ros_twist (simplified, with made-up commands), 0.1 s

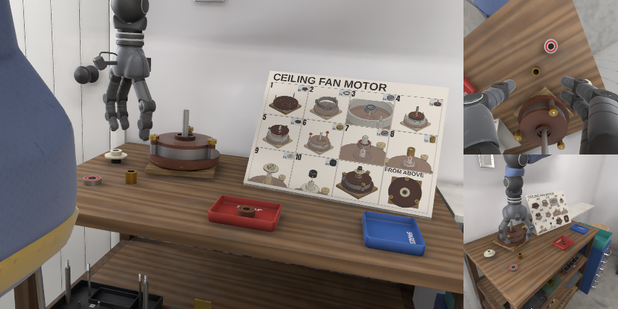R 698 66 132, 0 -1 -100, 52 85 0, 87, tips 0 -61 177, 15 47 177, -15 51 178. Base. Camera -189 -428 350, 93 26 -26, 29 -96 7

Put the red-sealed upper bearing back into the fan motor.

twist: {linear: {x: -0.118, y: 0.131, z: -0.153}, angular: {x: 0.00, y: 0.02, z: 0.83}}
gripper: {position: 0.068}
thumb: {thumb_x: 0.000, thumb_y: 0.029, thumb_z: -0.002}
index: {index_x: 0.000, index_y: -0.053, index_z: -0.062}
middle: {middle_x: 0.000, middle_y: -0.035, middle_z: -0.052}
cmd_vel: {linear: {x: 0.000, y: 0.000}, angular: {z: 0.00}}
